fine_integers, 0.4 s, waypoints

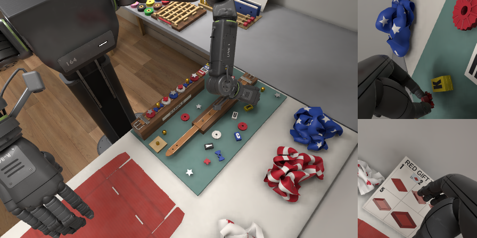R 572 -221 400, 0 0 -100, 100 0 0, 81, tips 13 -10 103, 18 89 104, 3 89 105, -11 90 102, -24 88 86. L 527 381 42, -22 59 -78, -94 -34 0, 1, tips 13 -29 105, 13 -49 105, 6 -37 56, -8 -35 50, -18 -34 45. Base. Camera 772 -135 723, -46 31 -83, 67 74 -9
57185,-22100,40029,-22205,-22198,42,8060,1254,-1029,10331,1775,8900,10427,331,8949,10526,-1055,8992,10217,-2367,8785,8576,52687,38084,4227,-21671,15177,7710,145,1291,-2900,10488,1335,-4909,10526,561,-3700,5619,-802,-3473,5005,-1772,-3385,4548,0,0,0

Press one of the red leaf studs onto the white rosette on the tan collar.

57147,-22059,40057,-22214,-22205,51,8060,1253,-1026,10332,1776,8898,10428,330,8947,10526,-1056,8989,10218,-2367,8783,8577,53870,37002,4820,-23489,17277,4099,0,1395,-3754,10188,1419,-4345,10343,558,-3697,5559,-855,-3529,4941,-1772,-3385,4448,-9,4,1
